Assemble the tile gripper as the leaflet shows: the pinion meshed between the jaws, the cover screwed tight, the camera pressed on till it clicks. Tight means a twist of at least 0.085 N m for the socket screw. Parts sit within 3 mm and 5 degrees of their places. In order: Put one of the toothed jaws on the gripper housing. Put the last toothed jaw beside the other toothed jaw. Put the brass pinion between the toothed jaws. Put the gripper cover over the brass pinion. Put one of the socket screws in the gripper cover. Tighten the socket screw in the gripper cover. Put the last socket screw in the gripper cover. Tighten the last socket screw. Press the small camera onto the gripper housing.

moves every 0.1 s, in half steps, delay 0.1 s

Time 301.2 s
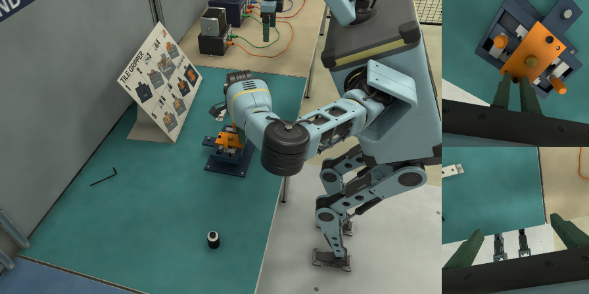C544 R534660558500600500530500595110e575625621 L503701459499600499458501591017e524638386

L500500500502390502500e502498500
L500500500500388500500e500496500
L500500502500388500500e498494502
L500502502500388500500e498496502
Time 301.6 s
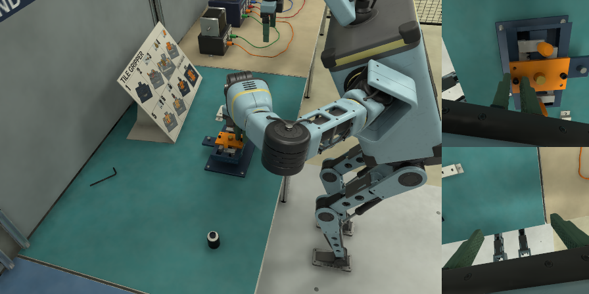C544 R534660558500600500530500595110e575625621 L503701459499600499408500540017e524637386

L500500500502388502500e502498500
L500500500502390502500e502496500
L500500500500390500500e500494502
L500500500500388500500e500494502
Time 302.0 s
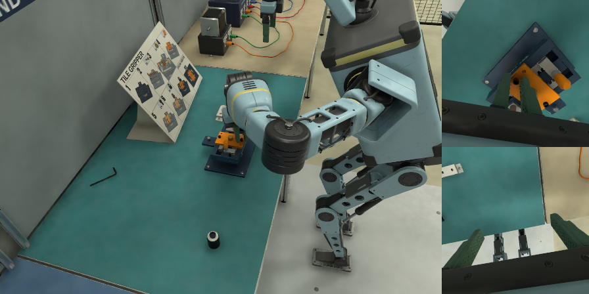C544 R534660558500600500530500595110e575625621 L503701460499600499414499450017e525636387

L500502498500388500500e502498498
L500498500502390502500e502494500
L500502500502390500500e500496502
L500502500500388500500e500496502
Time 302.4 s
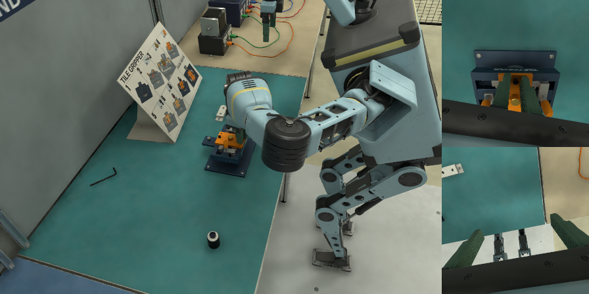C544 R534660558500600500530500595110e575625621 L503701459500600500479500402017e525635386

L500502500500388500500e500496502
L500498500500388500500e500496500
L500498500500388500500e500494500
L500502500500390500500e500494500
